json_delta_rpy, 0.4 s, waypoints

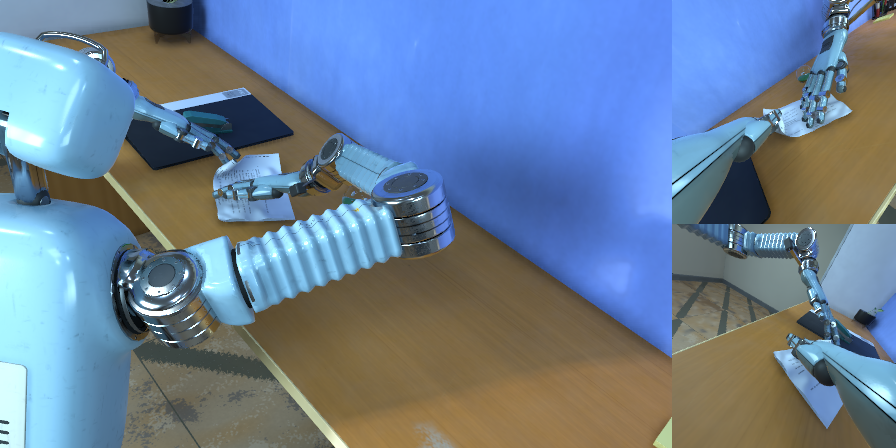R 527 -205 -1, -27 4 -96, 56 82 -13, 54, tips 57 140 60, 29 204 87, 4 218 91, -20 206 88, -44 176 76. L 650 -3 29, -26 5 -96, -46 87 17, 48, tips 57 -140 60, 28 -193 103, 5 -218 92, -20 -207 87, -45 -176 76. Camera -467 -413 750, 81 5 -58, 13 -99 9

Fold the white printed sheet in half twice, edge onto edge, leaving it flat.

{"right": {"position": {"x": -1.4, "y": -1.3, "z": -3.8}, "rotation": {"roll": -1.2, "pitch": 1.4, "yaw": 0.0}, "grip": 0.49, "thumb": {"thumb_x": 0.4, "thumb_y": 0.2, "thumb_z": -0.7}, "index": {"index_x": -0.1, "index_y": -0.8, "index_z": 0.6}, "middle": {"middle_x": -1.6, "middle_y": -3.0, "middle_z": 5.2}, "ring": {"ring_x": -0.4, "ring_y": -1.5, "ring_z": 2.9}, "little": {"little_x": -0.7, "little_y": 0.1, "little_z": 0.8}}, "left": {"position": {"x": -28.6, "y": -12.3, "z": 12.8}, "rotation": {"roll": 4.8, "pitch": -3.4, "yaw": 8.8}, "thumb": {"thumb_x": 0.1, "thumb_y": 0.0, "thumb_z": 0.0}, "index": {"index_x": 0.1, "index_y": 0.1, "index_z": 0.1}, "middle": {"middle_x": 0.0, "middle_y": 0.1, "middle_z": 0.1}, "ring": {"ring_x": -0.1, "ring_y": 0.2, "ring_z": 0.6}, "little": {"little_x": -0.1, "little_y": -0.1, "little_z": -0.2}}}
